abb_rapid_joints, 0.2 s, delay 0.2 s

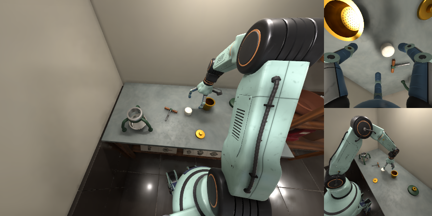R joints 22 29 100 12 50 -137, 450 -154 117, -4 13 -99, -30 95 14, 104, tips 0 -60 146, 52 30 147, -52 30 146. Torso joints 280. Base. Camera 43 194 700, 56 -13 -82, -22 -98 0
MoveAbsJ [21.6,28.8,99.8,11.9,49.7,-137.1], vmax, fine, tool0;
g_MoveTo 104.1;
Set_thumb [0.0,-60.2,146.5];
Set_index [51.8,29.9,147.0];
Set_middle [-52.0,30.2,146.4];
Set_torso [280.0];
Set_base [0.0,0.0,0.0];

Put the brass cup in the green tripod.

MoveAbsJ [27.9,30.7,96.2,6.1,47.3,-139.2], vmax, fine, tool0;
g_MoveTo 104.2;
Set_thumb [0.0,-60.4,146.4];
Set_index [52.1,30.0,146.9];
Set_middle [-52.2,30.4,146.4];
Set_base [-0.1,0.1,0.0];
